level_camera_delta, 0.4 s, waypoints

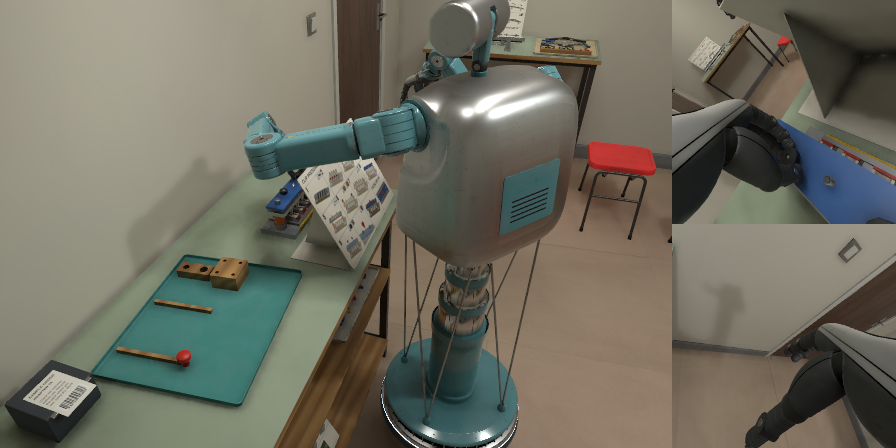R 247 655 1659, 0 100 0, -50 0 86, 96, tips 15 -12 123, 21 106 124, 4 106 125. L -149 778 1421, 0 100 0, -67 0 -74, 18, tips 16 -32 124, 24 -66 125, 6 -64 125. Base. Camera 898, -2 57 82, 100 3 0

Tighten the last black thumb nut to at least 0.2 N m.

R500500500 L501500500500597500484t500480493i499511496m500511495
